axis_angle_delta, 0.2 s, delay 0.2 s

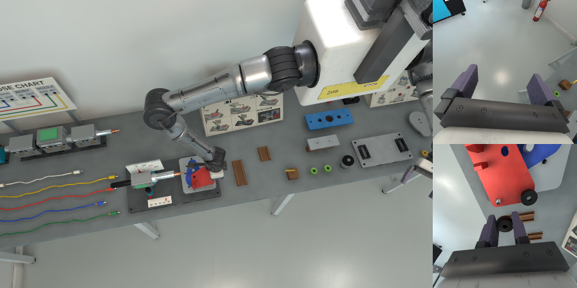R 103 -437 160, 0 0 -100, -100 4 0, 28. L 372 277 320, 59 -58 -56, -73 -69 -5, 94. Base. Camera 538 -514 1411, -42 8 -91, 21 98 -1

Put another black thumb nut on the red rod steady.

right position: 0.7 -2.5 -1.7; rotation: 0.00 0.00 1.00 2.3; gripper: 0.0
left position: 0.0 0.0 0.0
base: 0.0 0.0 0.0
